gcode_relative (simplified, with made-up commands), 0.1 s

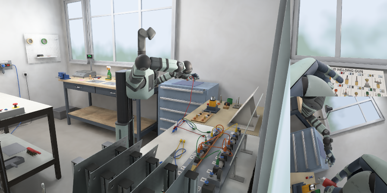R 425 -54 400, 23 56 -80, -34 82 47, 3, tips 15 28 105, 13 50 106, 6 38 52, -8 36 47. L 449 383 319, 55 -72 -42, -81 -36 -45, 17, tips 13 -19 105, 13 -60 105, 6 -37 62, -8 -34 55. Base. Camera 588 -1508 632, -31 92 -25, 95 32 -1

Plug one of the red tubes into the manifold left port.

T1 G91 G1 X-0.1 Y-0.5 Z20.0 A2.4 B-3.5 C-0.1 S0.0
T1 M100 (thumb) 0.5 1.5 -0.7
T1 M100 (index) 0.6 -1.0 -0.4
T2 G91 G1 X0.0 Y0.0 Z0.0 A0.0 B0.0 C0.0 S17.1
